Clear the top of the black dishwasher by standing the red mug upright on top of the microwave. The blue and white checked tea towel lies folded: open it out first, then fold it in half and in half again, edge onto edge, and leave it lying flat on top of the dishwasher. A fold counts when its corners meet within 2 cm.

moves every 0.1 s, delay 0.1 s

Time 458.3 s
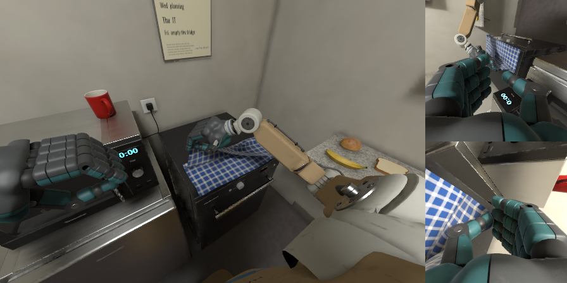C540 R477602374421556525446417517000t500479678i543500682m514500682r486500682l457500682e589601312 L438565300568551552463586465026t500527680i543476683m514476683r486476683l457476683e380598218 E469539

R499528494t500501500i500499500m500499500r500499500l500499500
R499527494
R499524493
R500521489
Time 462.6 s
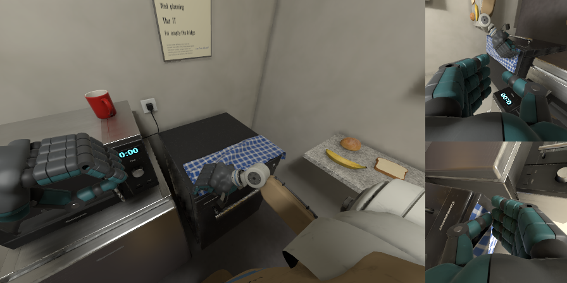C539 R483638345421556526447417517000t500479678i543500682m514500682r486500682l457500682e588620267 L438565301568551553463586465026t500527680i543476683m514476683r486476683l457476683e380598219 E469539

R499481495
R499480496
R499480498
R499481499
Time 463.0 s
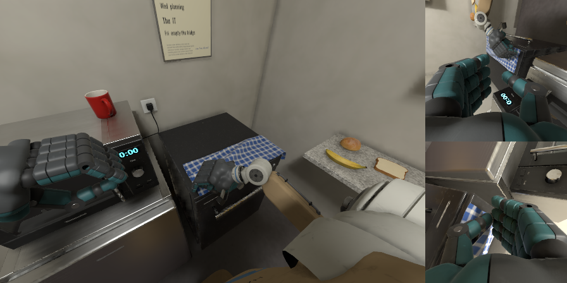C539 R483630344421556526446417517000t500479678i543500682m514500682r486500682l457500682e590619270 L438565301568551553463586465026t500527680i543476683m514476683r486476683l457476683e380598219 E469539

R500481499
R499481498500500500500
R500483498
R500486499
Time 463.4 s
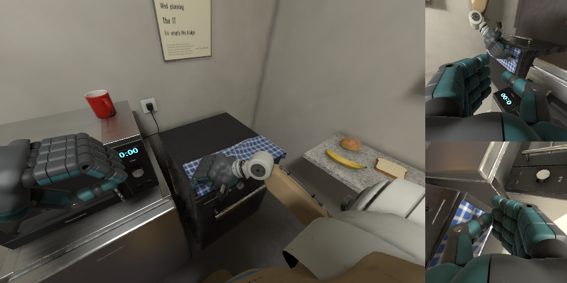C539 R483623343421556526446417517000t500479678i543500682m514500682r486500682l457500682e593616276 L438565301568551553463586465026t500527680i543476683m514476683r486476683l457476683e380598219 E469539

R500492499
hold
R500498499
hold
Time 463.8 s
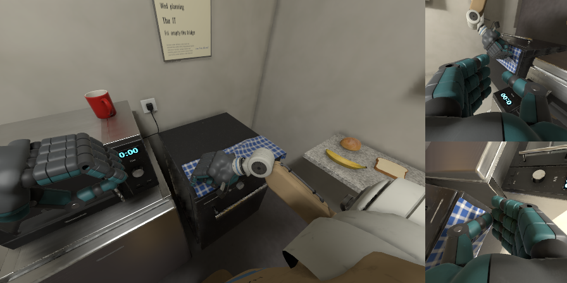C539 R483620343421556526446417517000t500479678i543500682m514500682r486500682l457500682e595615279 L438565301568551552463586465026t500527680i543476683m514476683r486476683l457476683e380598219 E469539

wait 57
R503504495
R506511492
R507515491
R507516492
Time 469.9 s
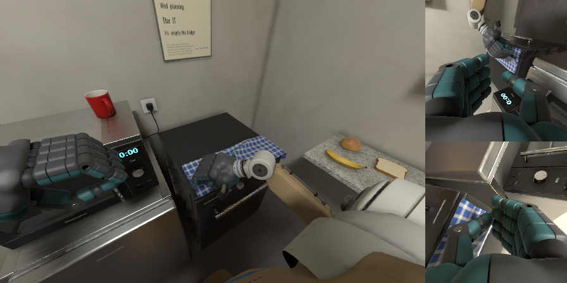C539 R484623342421556526446417517000t500479678i543500682m514500682r486500682l457500682e595615275 L438565301568551552463586465026t500527680i543476683m514476683r486476683l457476683e380598219 E469539

R506516492
R504516493
R503516494
R502515494
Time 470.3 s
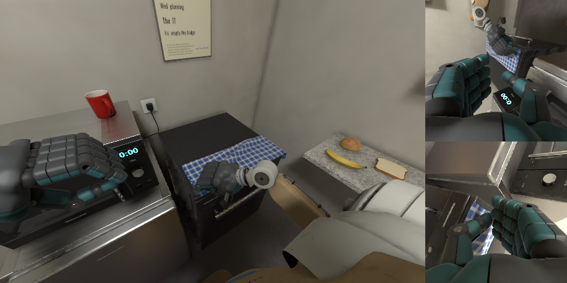C539 R486630339421556526447417517000t500479678i543500682m514500682r486500682l457500682e595617267 L438565301568551552463586465026t500527680i543476683m514476683r486476683l457476683e380598219 E469539

R501514495
R501512496
R501506497
hold
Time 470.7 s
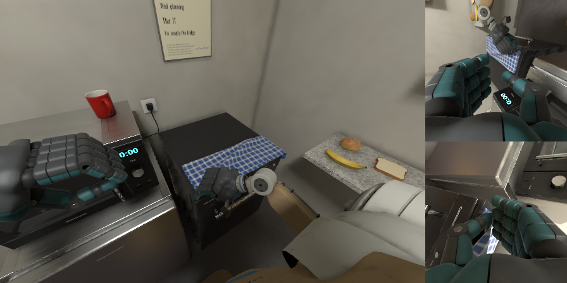C539 R487637338421556526446417517000t500479678i543500682m514500682r486500682l457500682e592619260 L438565301568551552463586465026t500527680i543476683m514476683r486476683l457476683e380598219 E469539

hold
R500499499
hold
hold
hold
